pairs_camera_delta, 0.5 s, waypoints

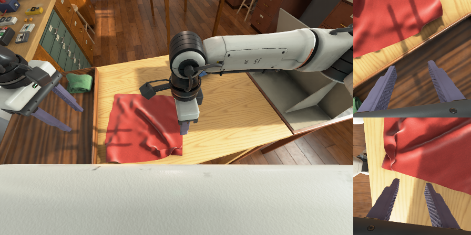R 20 22 462, 1 51 86, -14 -85 50, 50. L -336 1 431, 0 51 86, -15 85 -50, 63. Base. Head 0 60. Camera 509, 0 -50 -87

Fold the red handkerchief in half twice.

R: position x=-4 y=-31 z=+14 rotation rx=+0.2 ry=+4.5 rz=+8.1 grip=+8 | L: position x=+46 y=-31 z=+27 rotation rx=+0.5 ry=-2.8 rz=-4.9 grip=-7 | base forward=+1 left=+0 turn_left=+0.0 | head pan=+0.0 tilt=-0.2
